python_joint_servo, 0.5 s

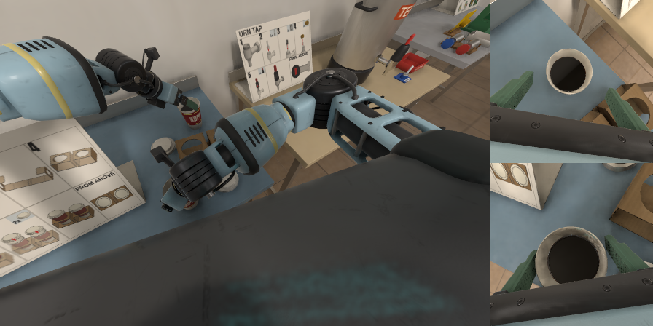R joints 101 11 -99 118 -134 70 68, 383 98 86, 36 40 -84, 73 -68 -1, 97. L joints 121 17 -115 71 -80 38 10, 677 31 147, 42 -39 -82, -69 -73 0, 110. Torso joints 445. Base. Head -19 59. Camera 156 -23 522, 49 -17 -86, -33 -94 0
right.servo_j([1.769, 0.186, -1.732, 2.053, -2.346, 1.227, 1.184])
right.gripper.move(0.097)
left.servo_j([2.116, 0.289, -1.999, 1.235, -1.401, 0.657, 0.180])
left.gripper.move(0.110)
torso.move(0.445)
base.move(0.000, 0.000, 0.000)
head.move(-0.339, 1.028)

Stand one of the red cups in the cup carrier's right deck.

right.servo_j([1.769, 0.186, -1.731, 2.052, -2.346, 1.227, 1.183])
right.gripper.move(0.082)
head.move(-0.338, 1.028)
